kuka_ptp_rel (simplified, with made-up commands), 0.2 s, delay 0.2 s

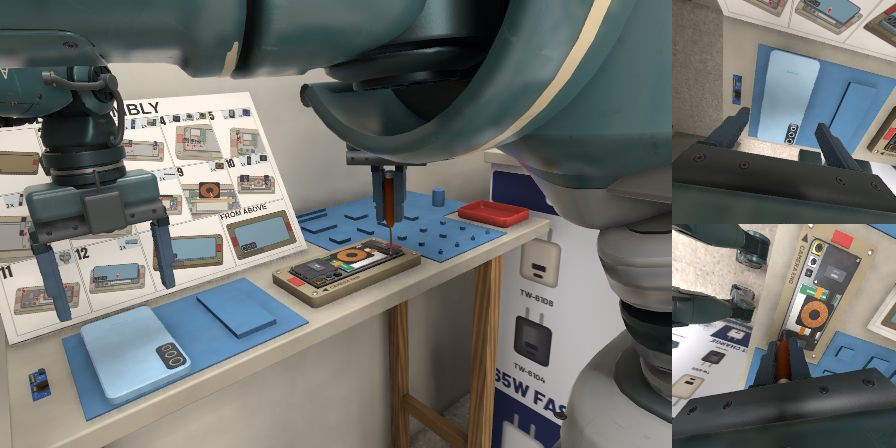R joints 72 20 -78 119 -102 103 153, 326 -22 85, 0 0 -100, 84 54 0, 15. L joints 86 79 -92 122 -94 85 43, 362 341 74, 0 0 -100, 1 -100 0, 92. Torso joints 385. Base. Camera -116 395 271, 77 -56 -31, -60 -80 -6

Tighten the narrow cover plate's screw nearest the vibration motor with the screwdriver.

R: PTP_REL {A1 -0.28, A2 -0.36, A3 0.00, A4 -0.10, A5 -0.60, A6 0.38, A7 5.02}
R: GRIP(0.0)
